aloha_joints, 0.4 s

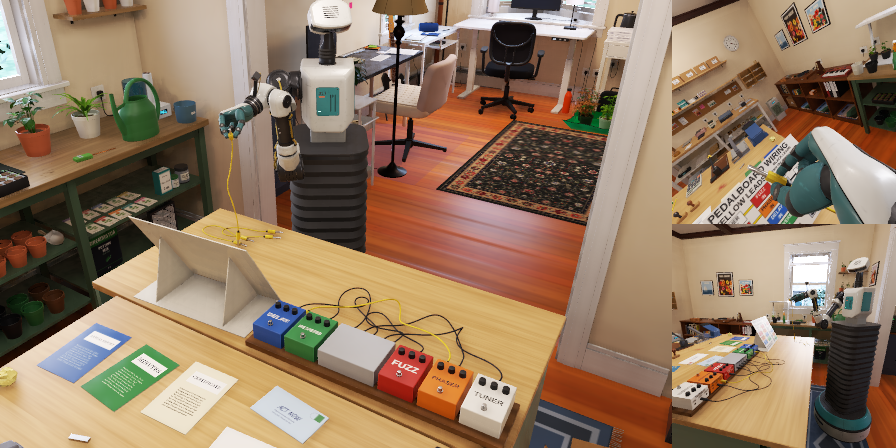R joints 37 -7 129 -40 -96 79, 490 -305 445, 90 7 -42, 7 -100 0, 2, tips 15 33 124, 16 57 126, 7 44 64, -10 42 57, -22 42 52. Torso joints 430. Base. Camera 2182 -9 1051, -88 2 -48, 2 100 0
[0.651, -0.127, 2.257, -0.694, -1.672, 1.371, 0.03, 0.015, 0.033, 0.124, 0.016, 0.057, 0.126, 0.007, 0.044, 0.064, -0.010, 0.042, 0.057, -0.022, 0.042, 0.052, 0.430, 0.000, 0.000, 0.000]

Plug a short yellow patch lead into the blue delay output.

[0.708, -0.127, 2.246, -0.701, -1.711, 1.346, 0.00, 0.017, 0.041, 0.122, 0.017, 0.049, 0.123, 0.007, 0.044, 0.064, -0.010, 0.042, 0.057, -0.021, 0.041, 0.052, 0.430, 0.000, 0.000, 0.000]
